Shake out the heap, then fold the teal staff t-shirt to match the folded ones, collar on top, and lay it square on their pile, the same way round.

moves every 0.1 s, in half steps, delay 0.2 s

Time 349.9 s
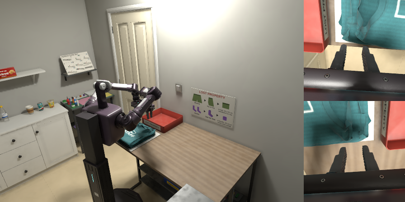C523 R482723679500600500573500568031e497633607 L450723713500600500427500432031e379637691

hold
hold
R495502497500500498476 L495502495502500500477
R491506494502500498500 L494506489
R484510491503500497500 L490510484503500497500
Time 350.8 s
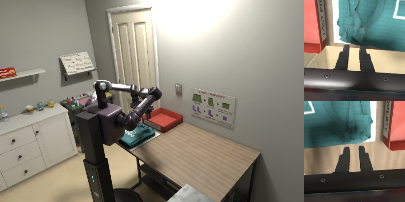C523 R478726677503600502573497568005e498634607 L447726710503600503427504432006e373638693

R477528487505500495500 L485528477505500495500
R479530488505498495500 L485528479505500495500
R481528490507498492500 L488530482505500493500
R486530491507500492500 L491530486507498492500
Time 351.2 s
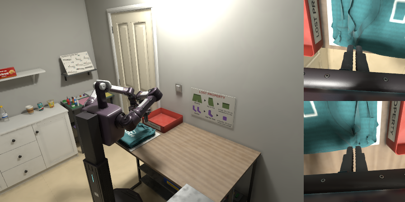C523 R473732675507600506572491568005e499637608 L444732704507600507428510432005e368640696

R488532492505500495500 L491530488507498494500
R492532491505500495500 L494532489505500497500
R494532493e495510513 L496532493503500497500
R495534495502498500500 L494534493502500498500
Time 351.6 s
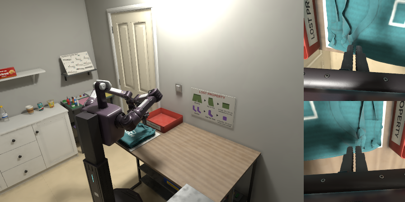C523 R470740673512599511571484568005e499639610 L442739702511599512429516432005e365644698

R495534497 L495536495
R497538495 L495538497
R500536498 L498538498
R505534503 L504534501
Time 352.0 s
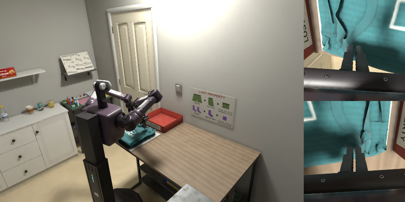C523 R469748672512599512571483569005e499643613 L441748701512598512429518432005e366648699

R510530508 L510530508
R517520515 L517520515
R525508521 L525508521
R527504523 L528502525500500500497
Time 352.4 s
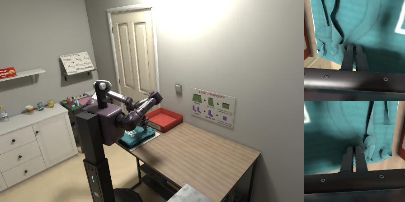C523 R470755674512599512571483569005e499647615 L443755702512598512429517432005e370652700

R527502523e492504510 L526502525
R528500525 L526500525
R526498525 L525498523502500500509
R523500522 L523500522
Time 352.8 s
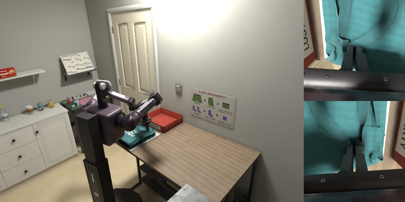C523 R477756680512599512571483569005e498648616 L449756708512599512429517432001e375654699

R520498518 L520500518
R513498512 L515498511
R508500507 L508498507
hold
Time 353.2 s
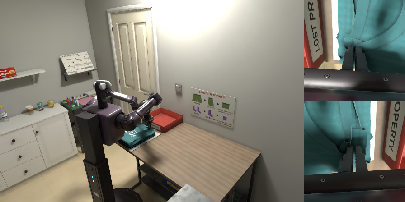C523 R482756685512599512571483569005e498649617 L454757713512598513429517432004e379655698

hold
L500498498
hold
hold
hold
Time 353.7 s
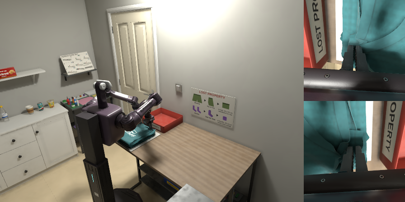C523 R482757685512599512571483569005e498649617 L455757714512598513429518432004e379655697

L500498498
hold
L500498498
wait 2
R502498500 L502498500498500500500
R505496503498500502500 L505498503497500503500
R508494507493502506500 L508496507493500506500
R508490509491502508500 L509492506491500506500
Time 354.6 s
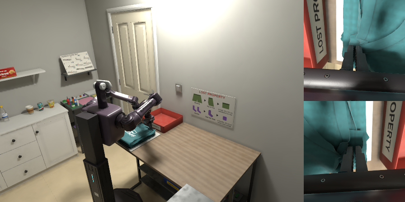C523 R483756686512599512571483569005e498650617 L456756714512599512429517432004e381655697

R506474507 L508476507495500505500
R505458503 L505460505498500502500
R497450497 L499450496
R492450491e492472493 L492450491
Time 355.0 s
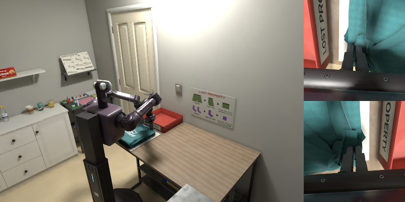C523 R485752688508599507572489569005e497648617 L458753716508599507428510431004e384653695

R487452486 L485452489
R485454485 L483454485e487470495
R485456485 L482454483
R484456483 L484454483
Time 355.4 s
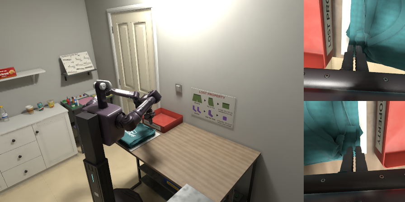C523 R483742686508599508572489569005e497641614 L456742714508599507428511431004e380647695

R479458480 L482456481
R479458480 L479460480
R479464480 L477464480
R482470481 L482468481
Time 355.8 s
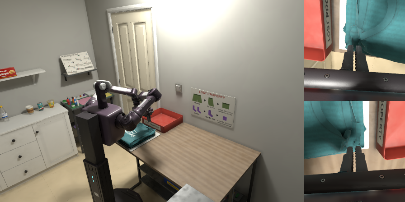C523 R479732682508599508572489569005e497636610 L452733711508599507428511431004e375641694

R487478486 L487478486
R492488491 L492488491
R497496495 L495494495
hold
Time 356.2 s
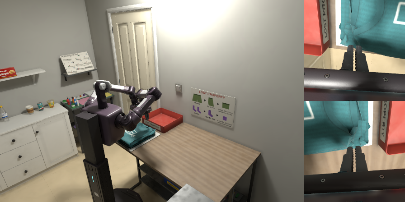C523 R476727679508599508572489569005e497634608 L449727708508599507428511431004e371638694

hold
R497504497 L499504496
R497512497 L499512496
R499524496498500502500e498510511 L498524498498500500500
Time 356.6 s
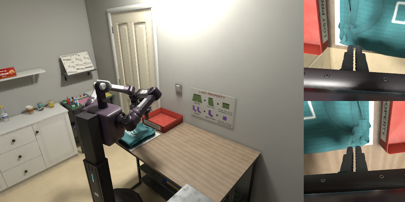C523 R475727679508599508572489569005e497634608 L449726707508599507428511431004e371638694

R499536494 L496536499498500502500
R497546495498500502500 L496546499498500502500
R498550492 L495550497
R499552494498500502500 L495552497498500502500
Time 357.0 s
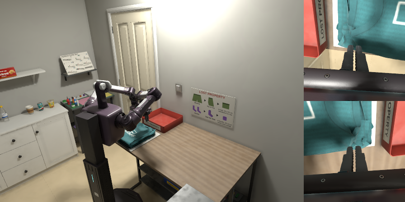C523 R475733678507600507572490569005e498637610 L448733707507600506428509431004e373642695

R496552493 L495552495
R496552493498498502500 L495552497498500502500
R496552493e498526519 L496550499
R499548494498500502500 L496546499498500500500
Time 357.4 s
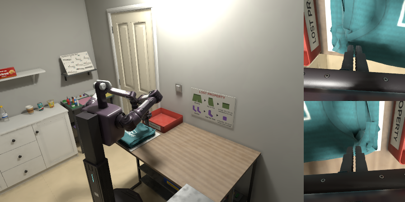C523 R475745677505600505572493569005e500644613 L447745707505600505428507431004e375648697

R497538495 L497538497498500500500
R497526497498500500500 L497526497
R497516497 L497514497
L498506498
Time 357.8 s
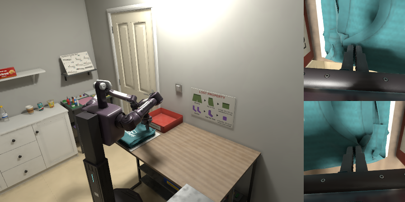C523 R474755676504600504572495569005e499649615 L447755707504600503428505431004e377653698

hold
R500498498
hold
hold
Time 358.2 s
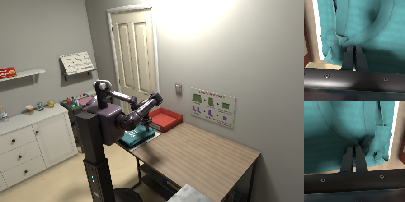C523 R474757676504600503572495569005e499649616 L447756707504600503428505431004e377653698

R500500498
L500500498
R500500498 L500502498
hold
R500500498 L500502498
L500502498
L498502498
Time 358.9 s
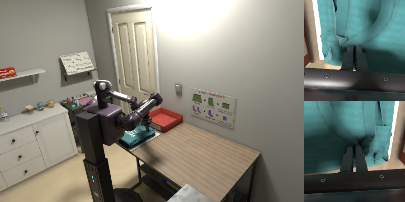C523 R474757677504600503572495569005e499649616 L447757707504600503428505431004e377654698

R498500498 L498502498
hold
L500500498
L500500498
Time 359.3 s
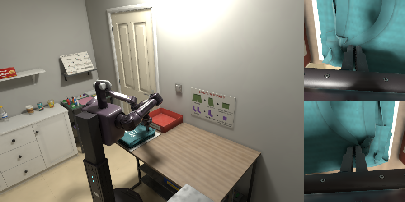C523 R474757677504600503572495569005e499650616 L447758707504600503428505431004e377654698

R499500496 L500502498
hold
L498500498
hold
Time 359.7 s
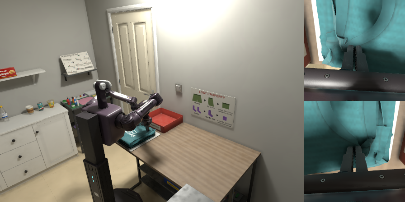C523 R474757676504600503572495569005e499650616 L447758707504600503428505431004e378655698

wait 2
R500500498 L500500498
L500502498
R500502498 L500504498
L498504498
R500502498 L498506498
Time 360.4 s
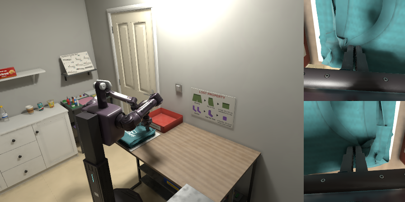C523 R474758676504600503572495569005e499650616 L447759707504600503428505431004e378655698

hold
R500502500 L500504498
R500502500
L498502498
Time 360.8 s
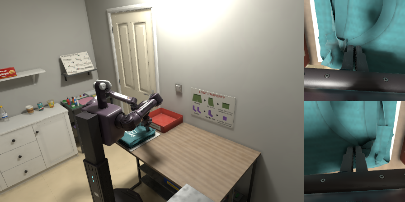C523 R474758676504600503572495569005e499650616 L447760707504600503428505431004e378655698

R500502498
R500502500 L500502498
R502502502 L502502500
R502500502 L503502503
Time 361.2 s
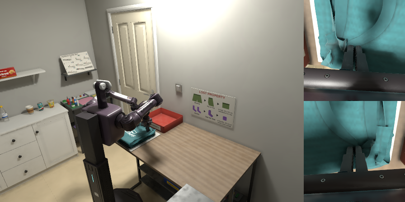C523 R475759677504600503572495569005e499651616 L447760707504600503428505431004e378655698

R505500503 L505502505
R507500505 L505502505
R507500505 L505502505
R505500505 L507502505
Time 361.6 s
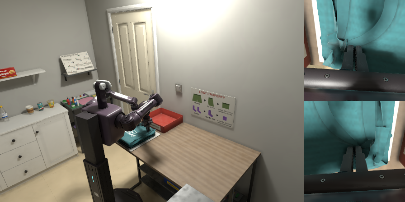C523 R476759678504600503572495570005e499651617 L448760708504600503428505431004e379656698

R505502505 L508502507
R505500505 L506502507
R505500505 L506502507
R507500505 L507502505
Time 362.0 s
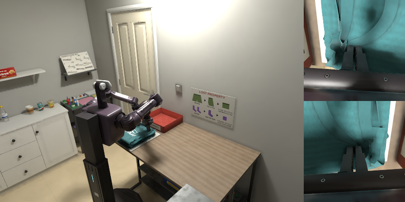C523 R477759679504600503572495570005e499651617 L449760709504600503428505431004e381656697

R507502505 L507502505
R505502505 L506502507
R505502503 L505500505
R505502503 L503500503
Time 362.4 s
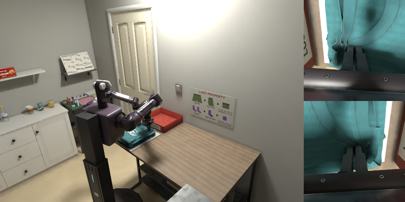C523 R478760680504600503572495569005e499652618 L451760711504600503428505431004e382657697

hold
hold
hold
R500494500505500497500 L502494502503498497500
R502488500507502494500 L502488502507498494500
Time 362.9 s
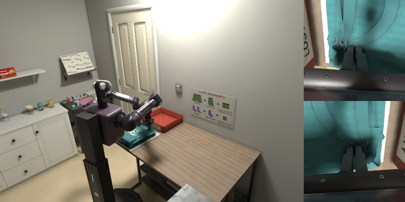C523 R479760681504600503572495569005e498652618 L451760711504600503428505431004e382657697

R505486505505502497500 L505488505
R508488509 L510490508
R515492511 L515494513
R517496515 L517496515
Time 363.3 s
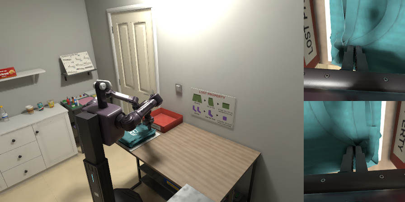C523 R480758682506600507572491569005e499651617 L452758712506600506429509430004e382655697

R517498515 L515496515
R515496515 L515496515
R513490514 L513492514
R513484512 L513484512
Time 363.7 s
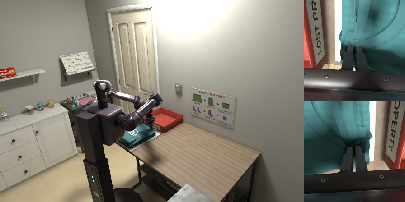C523 R484757685506600506572491569005e498651618 L456757716506600506429509431004e386656695

R509476506 L508474509
R505466503 L503466503
R500454498 L500456498
R495450495e492472493 L494450493
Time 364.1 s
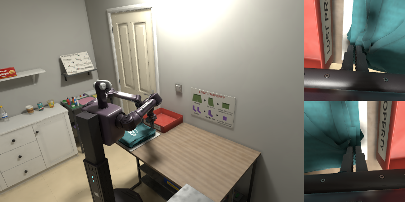C523 R487753688506600507572491569005e498649617 L459753719506600506429509431004e387654694

R494458491 L492458491
R494466489498500500540 L490466492500500502540
R490458484497500503540 L485458489498500502540
R487442478497500503540 L480442484497500503540
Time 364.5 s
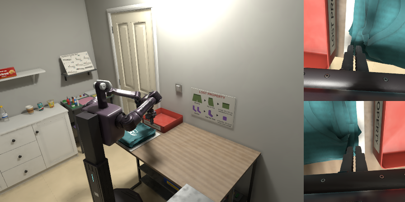C523 R486744687506600507572491569005e498644615 L458744718506600506429509430004e385649693

R486434472497500503540 L475434481497500503540
R484432471497500503540 L473432477497500503540
R482436471497500503540 L473436477497500505540
R484438471497500503540e493468479 L473438477497500505540
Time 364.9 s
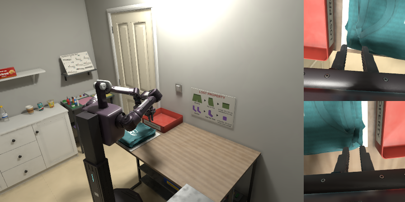C523 R483731682504600504572494569035e498637609 L454731715504600504428506430043e379641693

R483438469497500503540e493466477 L473438477497500503540e486456481
R481438467497500503540e493468477 L470438476497500503533e484450475
R478440466497500505540e484462475 L470440474497500505500e486452472
R478440466497500503540e482460473 L468442474e484458473
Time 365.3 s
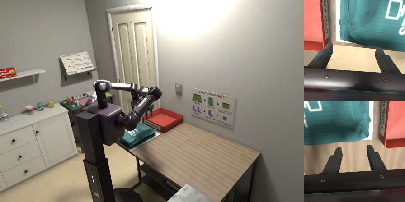C523 R480717676502600502572497569063e498629602 L448717710502600502428503430099e374631689

R478440466e482464471 L468442476e478462474
R476442466e479460468 L468442474e475460470
R476444464e480464465 L466442473e474462473
R475444460e487472466 L465444471e471464471
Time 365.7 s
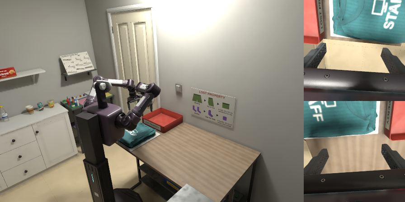C523 R475704669500600501572499569110e493620594 L441704705500600501428501430110e367621683

R475446460e480468463 L465446471e472464465
R473448461e476468462 L465446469e471470469
R471448459e482476463 L462446467e468476474
R471450459e487482468 L463450469
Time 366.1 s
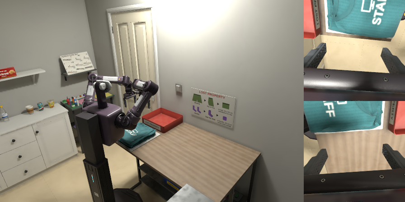C523 R470691661500600501572499569110e489612585 L434692699500600501428501430110e359613676

R479464468e491488477 L473464477
R488478480 L483478485
L492490493
R500498498
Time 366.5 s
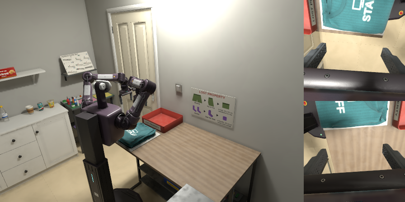C523 R464682653500600501572499569110e487609579 L427682693500600501428501430110e352610672

hold
hold
hold
hold
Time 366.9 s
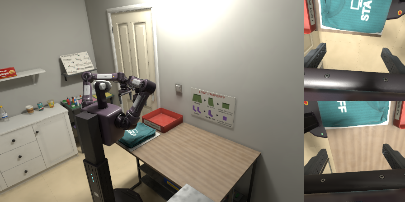C523 R464682653500600500572500569110e487609579 L427682693500600501428500430110e352610671

hold
hold
hold
hold
